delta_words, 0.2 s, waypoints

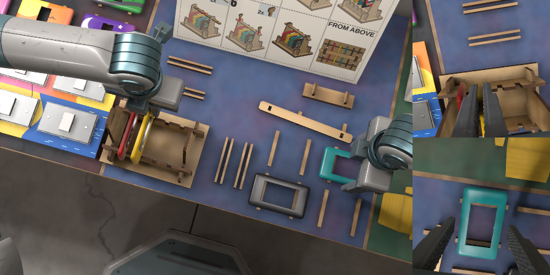R 321 966 145, 0 100 0, -27 0 -96, 81. L -90 912 253, 0 100 0, 96 0 -28, 7. Base. Camera 1001, 2 98 21, 100 -2 0

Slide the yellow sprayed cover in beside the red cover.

R down 19 tipaway 0 L right 1 down 11 close 7 B500500500
